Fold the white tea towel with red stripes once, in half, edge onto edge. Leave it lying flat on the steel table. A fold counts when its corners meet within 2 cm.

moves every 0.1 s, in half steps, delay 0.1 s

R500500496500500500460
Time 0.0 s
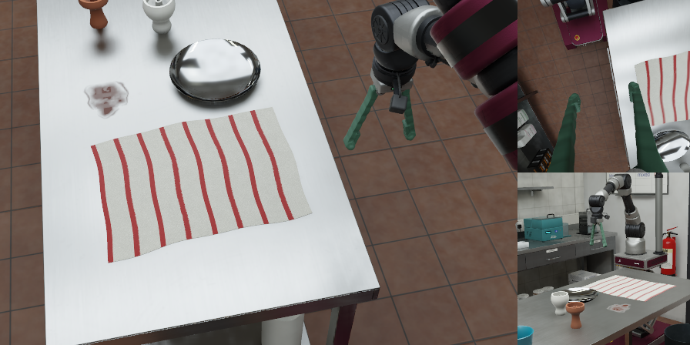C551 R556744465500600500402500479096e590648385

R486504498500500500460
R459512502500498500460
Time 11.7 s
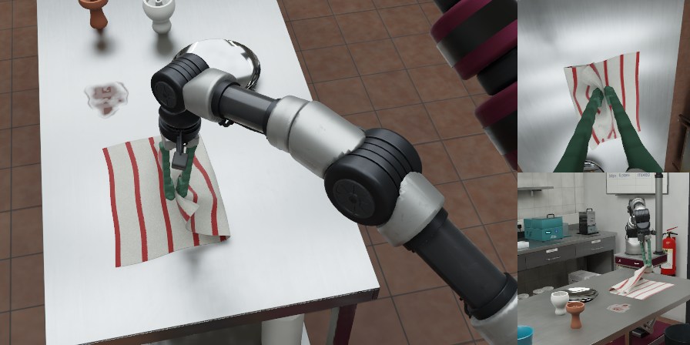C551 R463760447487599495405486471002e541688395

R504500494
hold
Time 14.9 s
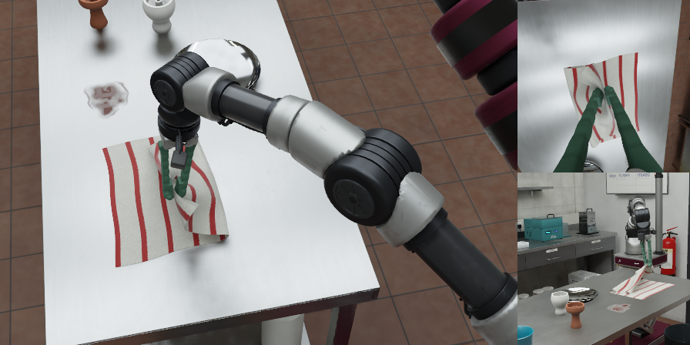C551 R463760447487599495405486471002e541688395

hold
hold
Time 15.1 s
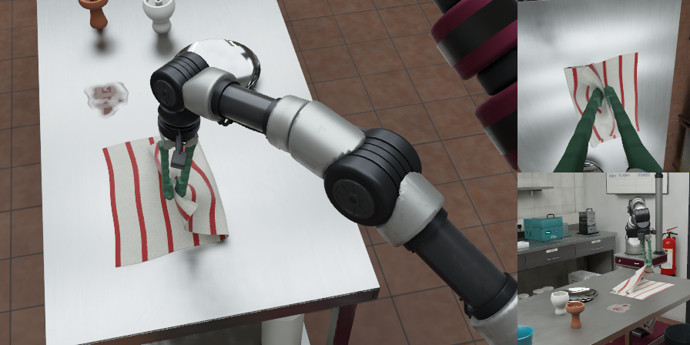C551 R463760447487599495405486471002e541688395

hold
hold
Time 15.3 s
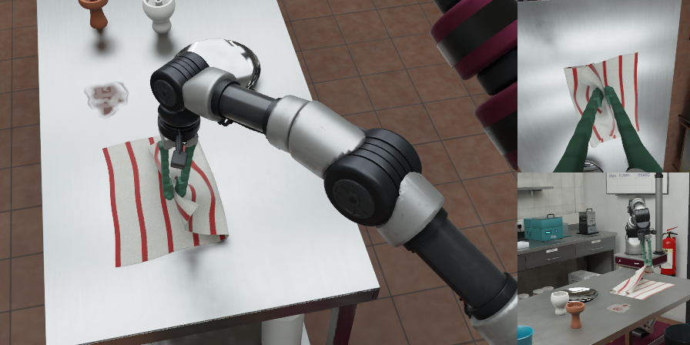C551 R463760447487599495405486471002e541688395

R485498487500502504500
R464500479500502509500
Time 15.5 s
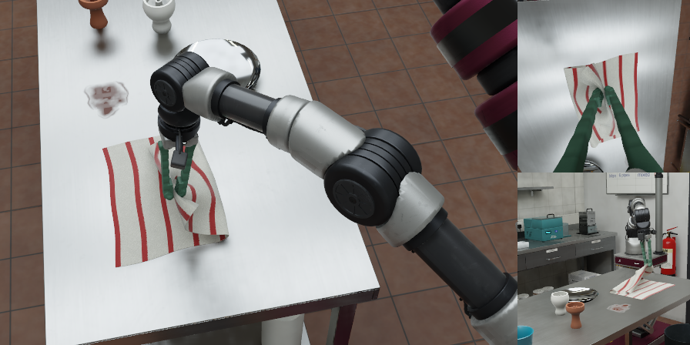C551 R463760447487599495405486471002e541688395

R456518477497502512500
R458536480496504515500
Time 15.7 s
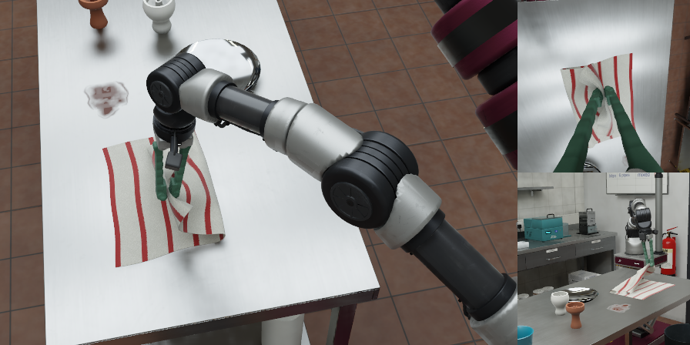C551 R458760446484598495406483472002e540689395

R467544487497504517500
R472550487497504517500
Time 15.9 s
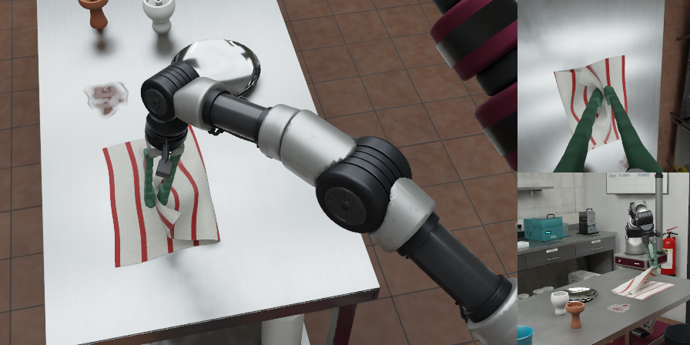C551 R453763444478597493406477474002e539692396

R476552487498504514500
R479554488499502512500
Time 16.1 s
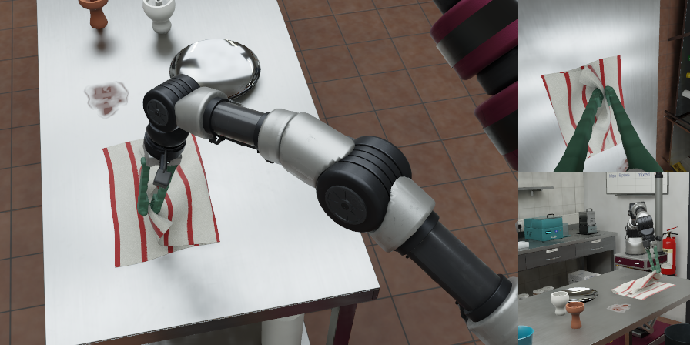C551 R449769443473596492407472475002e539692396

R487544491
R494534492
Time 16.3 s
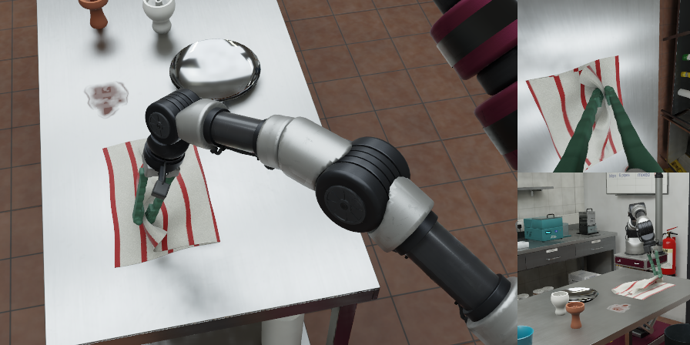C551 R446777443468594492409467476002e538695397

R498520492
hold
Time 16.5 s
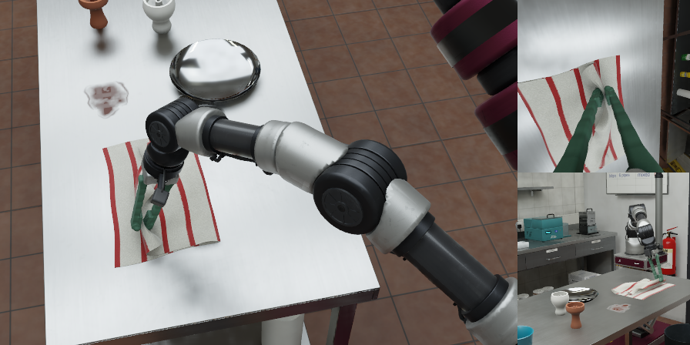C551 R445779442468594492409467476002e538696397

hold
hold
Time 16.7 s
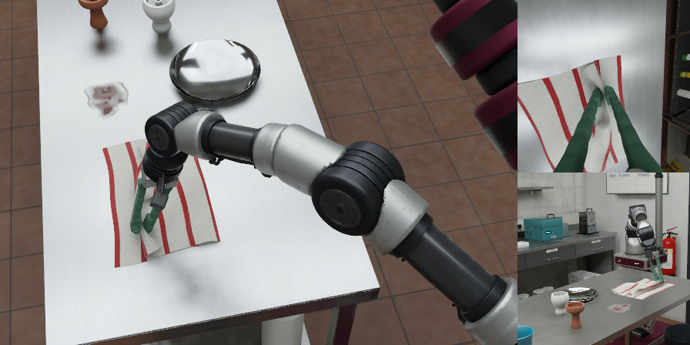C551 R445780442468594492409467476002e538696397

hold
R503498496500500500527
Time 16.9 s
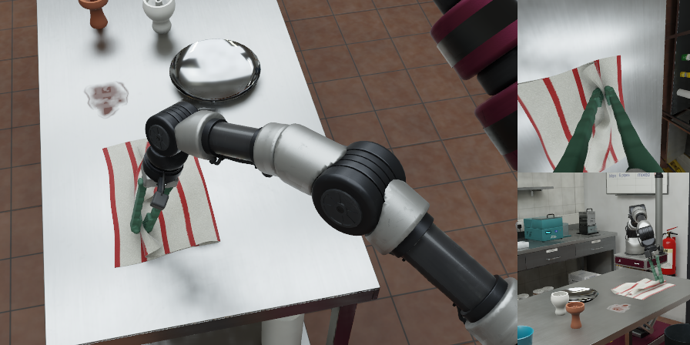C551 R445780442468594492409467476002e538696397

hold
hold
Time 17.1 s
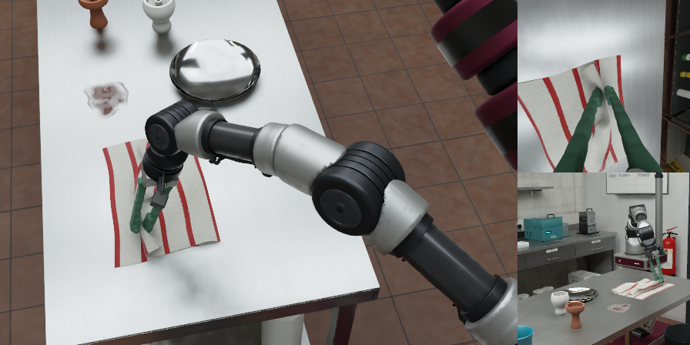C551 R445780442468594492409467476011e538696398

R504500494
R505494496499502503500
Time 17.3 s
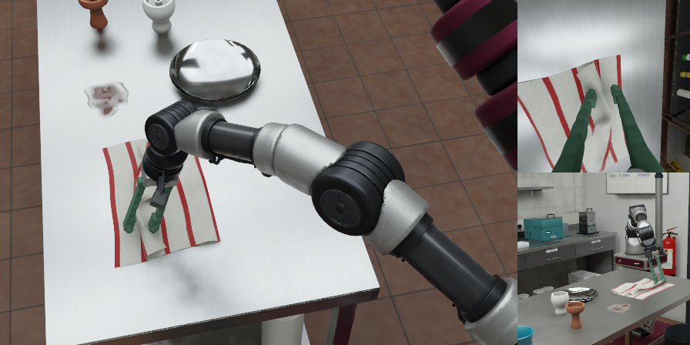C551 R445780442468594492409467476029e538696398

R506478504500506509500
R509462515499510516500
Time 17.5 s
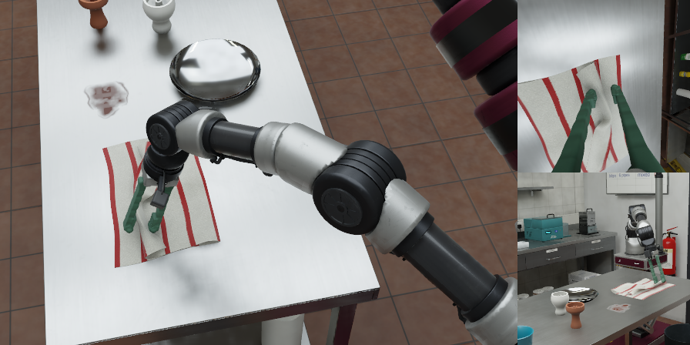C551 R445778443465593492409464478029e539694398

R516460530498514523500
R520468543497516526500
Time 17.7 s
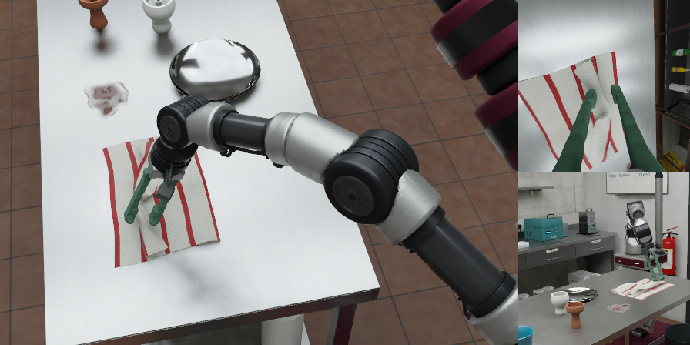C551 R446775445459591493411459482029e542691399

R524478551497516526500
R525484553497518526500
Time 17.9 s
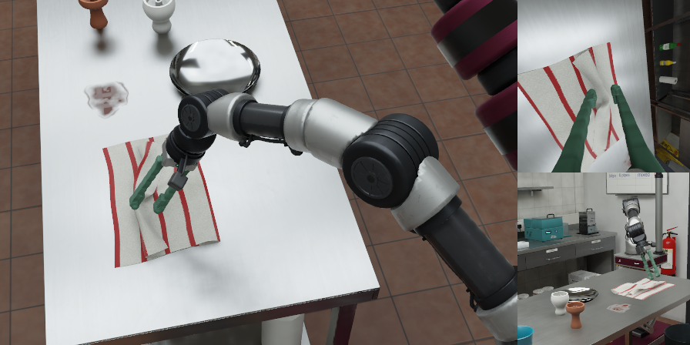C551 R448772451450586495414450488029e548686402

R526494556497518526500
R528502560497516526500
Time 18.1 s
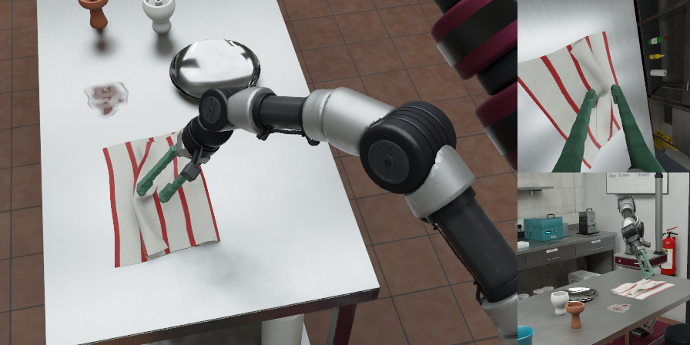C551 R451771457442581498419442494029e554684406

R528516555497512521500
R523524544498508514500
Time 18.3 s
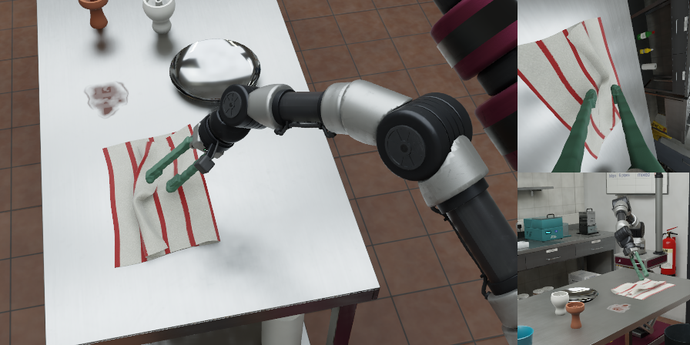C551 R454772465435576500424435500029e560684411

R515530526
R507526510
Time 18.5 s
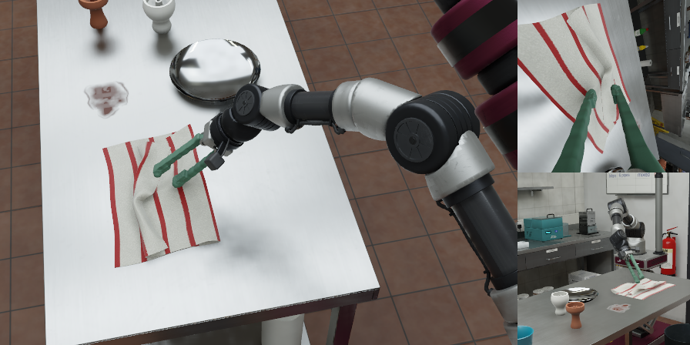C551 R456775469432573501427432502029e565687416

R503516501
hold
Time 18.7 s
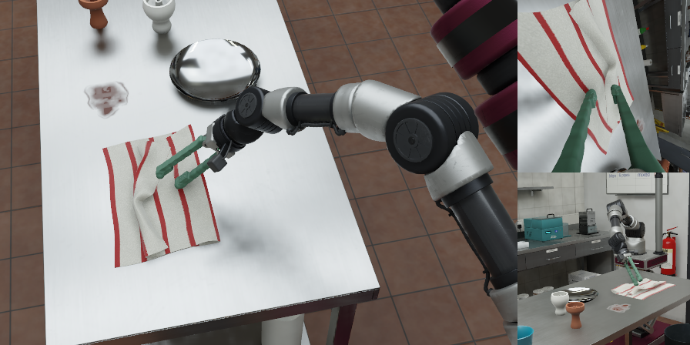C551 R457778470431573501427431502029e565690418

hold
hold
hold
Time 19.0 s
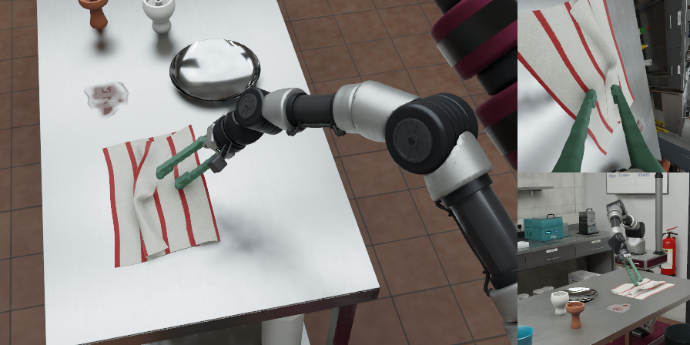C551 R457778470431573501427431502029e565690418

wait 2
R503500496
R503502496
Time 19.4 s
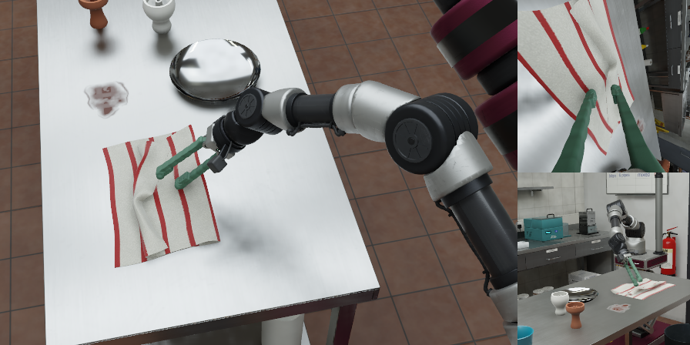C551 R457778470432573501427432502029e565690418

R501504497
R500504496
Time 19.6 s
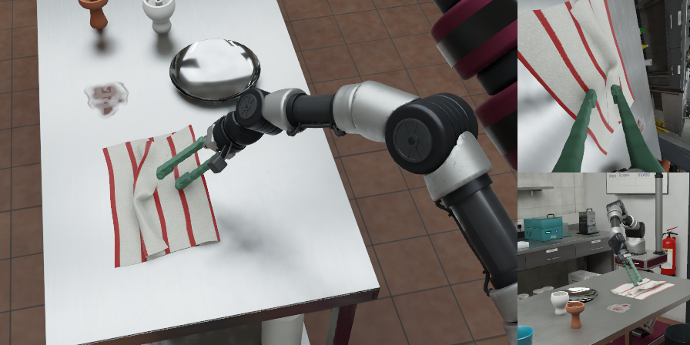C551 R457779470432573501427432502029e565690418

R502504495
R502502495
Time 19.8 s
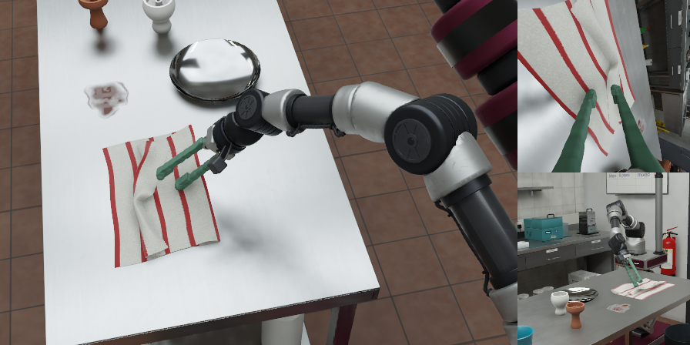C551 R457779470432573501427432502029e565691418

R503504496
R501506497
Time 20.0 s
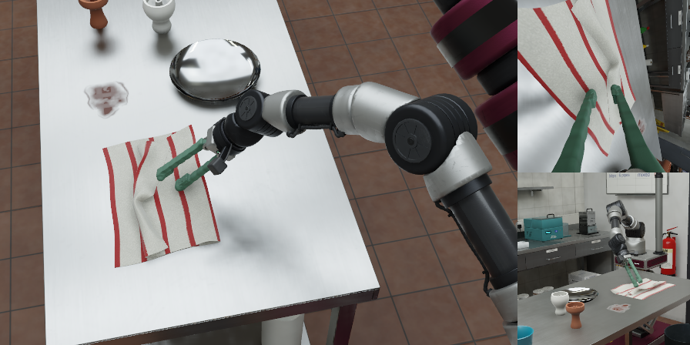C551 R457780470431573502427431502029e565691418

R503498496
hold
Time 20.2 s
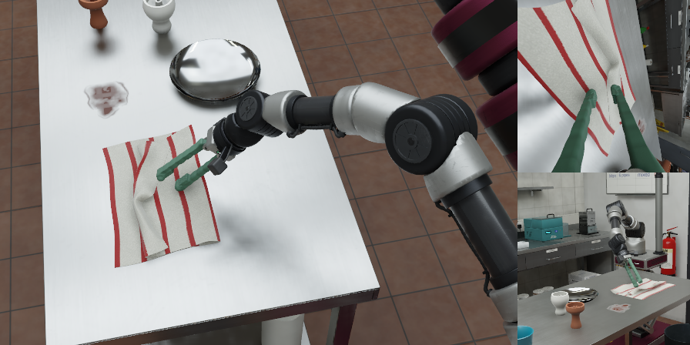C551 R457780470431573502427431502029e565691418

hold
hold
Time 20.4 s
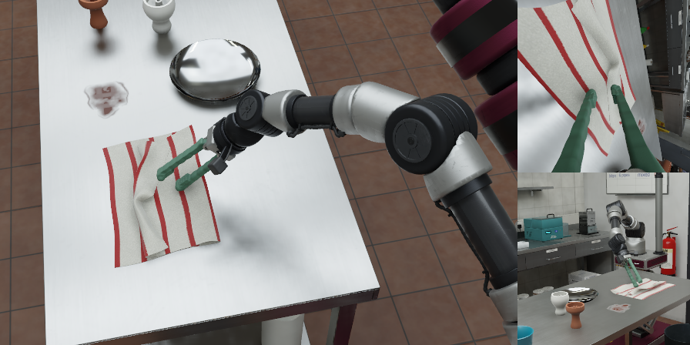C551 R457779470432573501427432502029e565691418

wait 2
R490498493
R478496491
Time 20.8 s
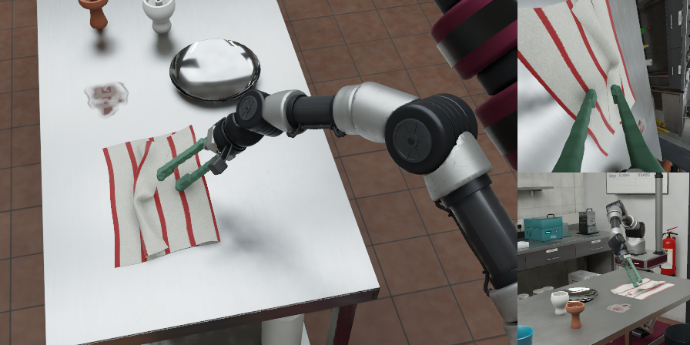C551 R457780470432573501427432502029e565691418

R456496485
R436496481
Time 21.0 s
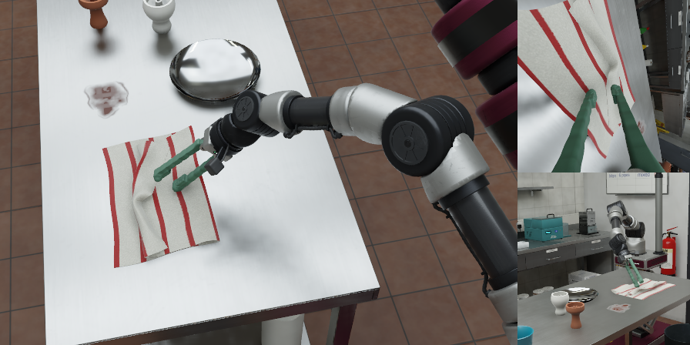C551 R454779470432573501427432502029e563692418

R425496476502500499500
R419496474
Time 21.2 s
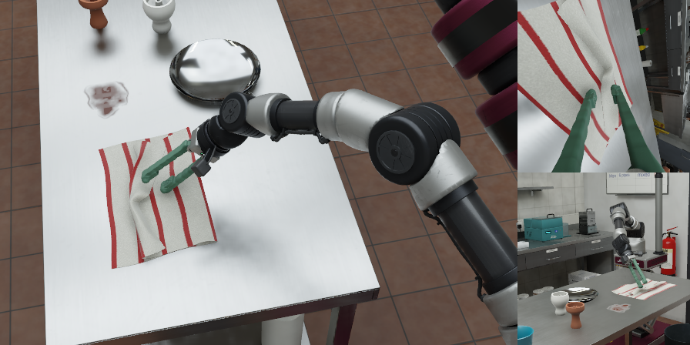C551 R447779468432573501427432502029e558695416

R419496474
R421494473502500504500
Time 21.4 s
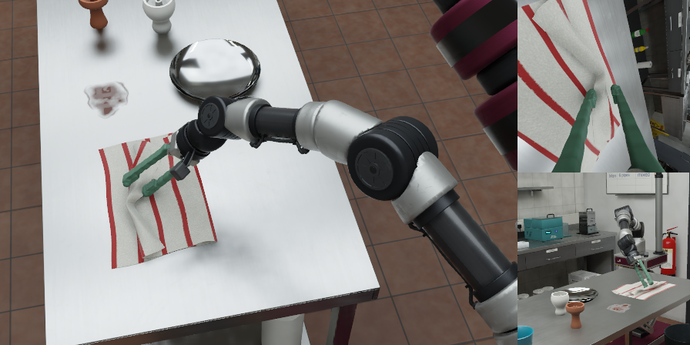C551 R438779466432573501427432501029e550700412

R426486473501502515500
R437472474501502526500
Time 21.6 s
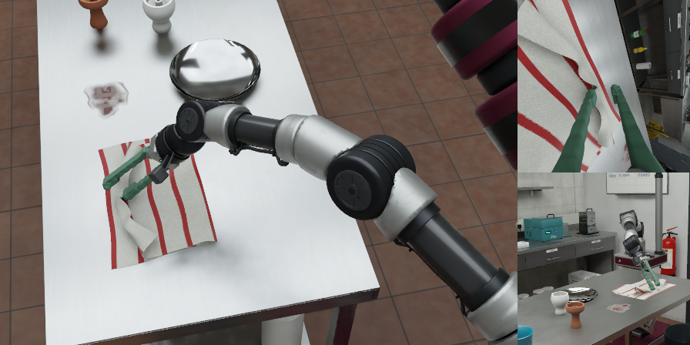C551 R427778463431572501428431501029e541709408

R466448474501500522500
R495426471502500508500
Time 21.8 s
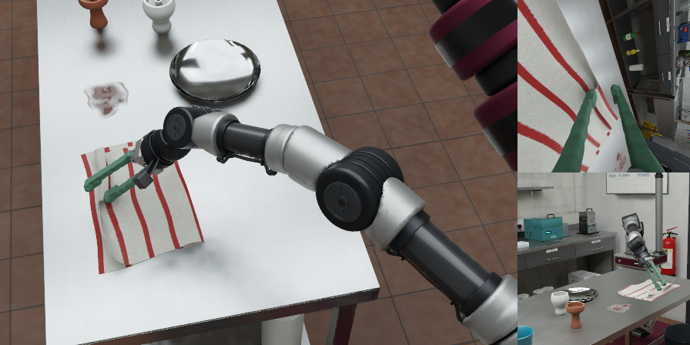C551 R421776461426567501433426501029e541710408

R529418458499500489500
R555426448500500476500
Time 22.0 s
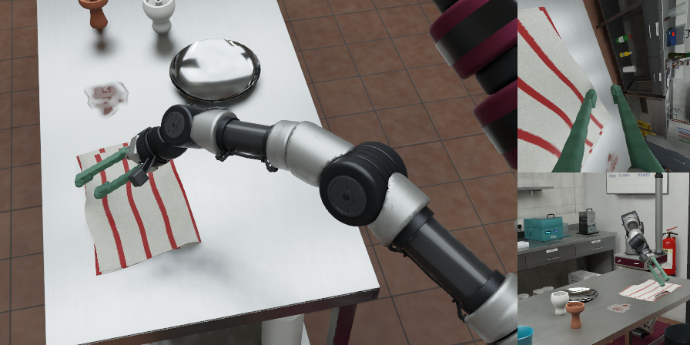C551 R420769459424564501436424501029e542704407

R563442451499500470500
R562458462498500468500
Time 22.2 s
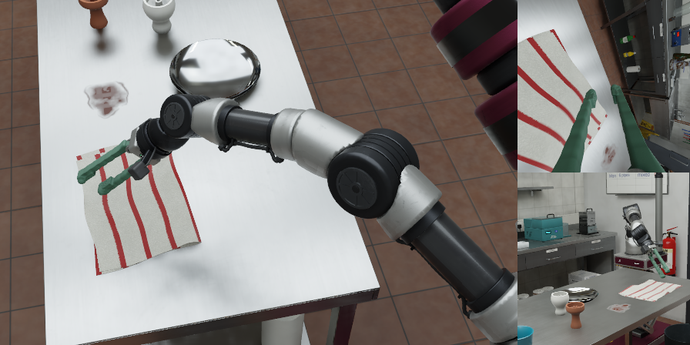C551 R425760454429571501430429501029e544693403

R538478478499500478500
hold
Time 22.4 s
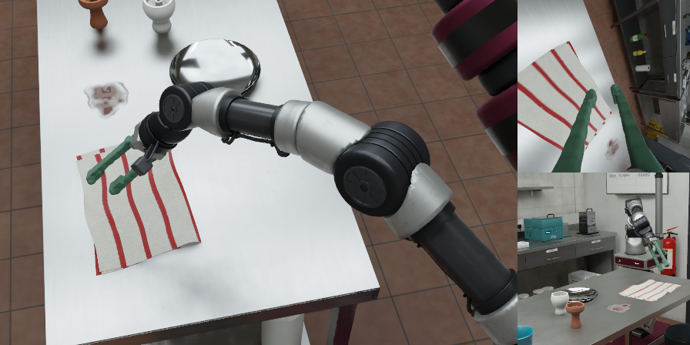C551 R432755449439579501421439501029e544684397

hold
R505502496
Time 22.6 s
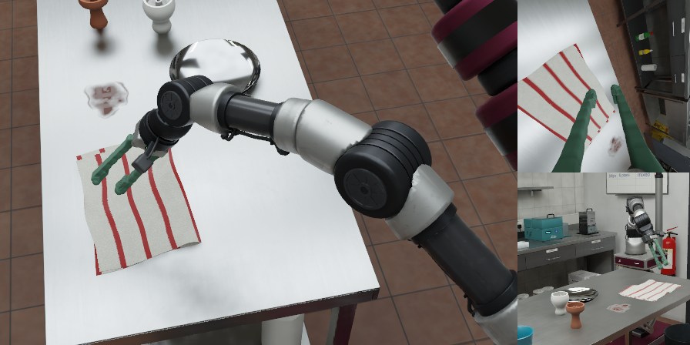C551 R433755449440580501420440502029e544685397

hold
hold
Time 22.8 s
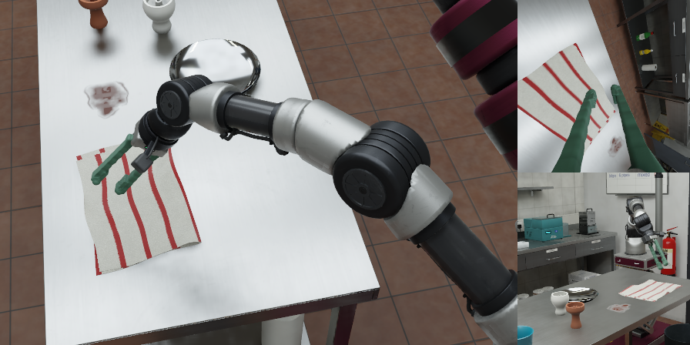C551 R433755449440580501420440502029e544685397

hold
hold
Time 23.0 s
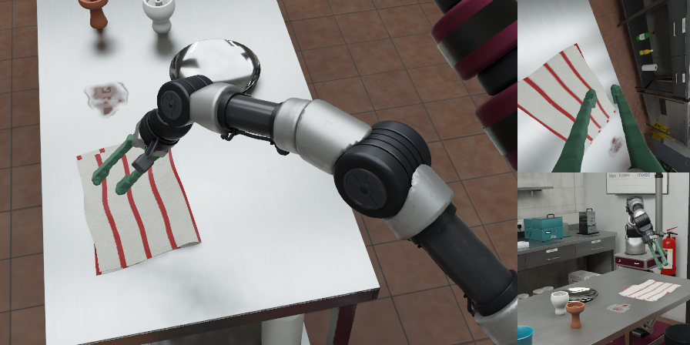C551 R433755449440580501420440502029e544685397

R502498495
hold
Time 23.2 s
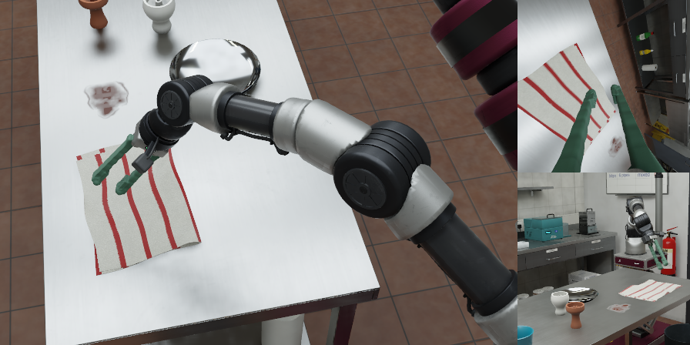C551 R433755449440580501420440502029e544685397

hold
hold
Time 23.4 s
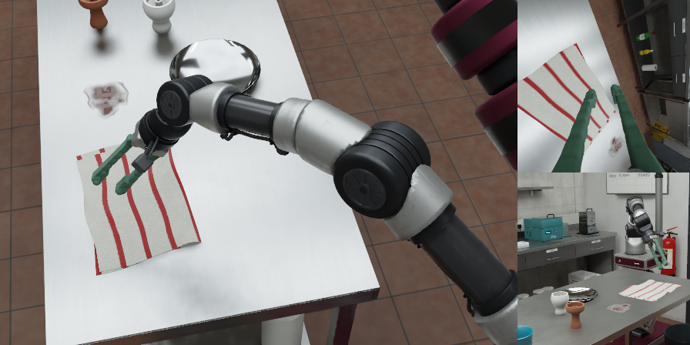C551 R433755449441580501420440502029e544685397

hold
hold
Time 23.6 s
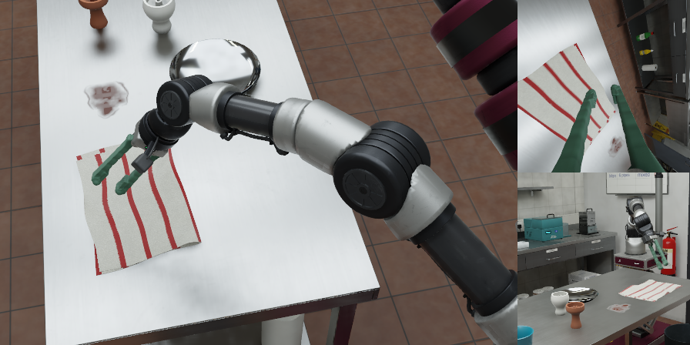C551 R433755449441580501420440502029e544685397

done
